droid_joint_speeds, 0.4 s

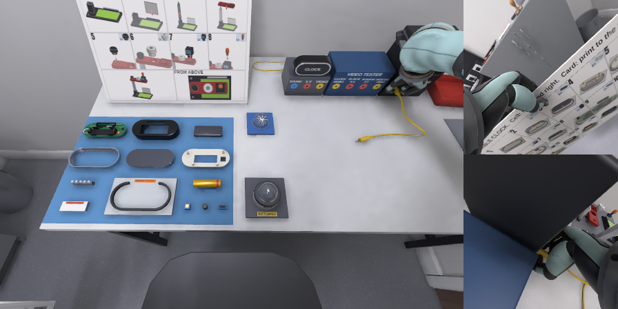R joints 90 71 -95 71 94 -81 153, 626 -477 826, 28 14 -95, -7 -98 -16, 0, tips 13 30 89, 16 46 92, 6 38 53. L joints -62 12 52 105 60 -49 48, -128 631 731, 0 -1 -100, -1 -100 1, 0, tips 12 -38 103, 15 -47 104, 3 -47 104. Torso joints 171. Base. Head 0 49. Camera 176 0 1268, 48 0 -88, 0 -100 0

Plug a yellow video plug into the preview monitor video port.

[0.00, 0.00, 0.00, 0.00, 0.00, -0.01, 0.00, 1.00, 0.000, 0.000, 0.000, 0.000, 0.000, 0.000, 0.000, 0.000, 0.000, 0.00, 0.00, 0.00, 0.00, 0.00, 0.00, 0.00, 1.00, 0.000, 0.000, 0.000, 0.000, 0.000, 0.000, 0.000, 0.000, 0.000, 0.000, 0.000, 0.000, 0.000, 0.00, 0.00]
